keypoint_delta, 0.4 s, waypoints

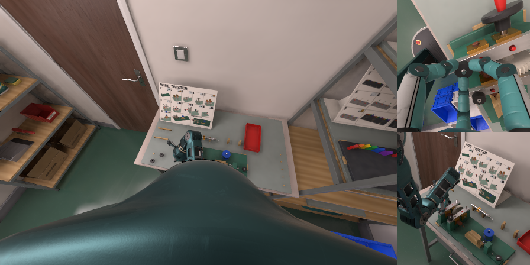R -90 790 266, 0 100 0, 91 0 42, 21, tips 0 -18 151, 16 9 151, -17 10 152. Base. Camera 912, 0 87 50, 100 0 0

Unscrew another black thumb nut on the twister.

R502500500520500506481500490t500509496i488494494m513493494 B500500500
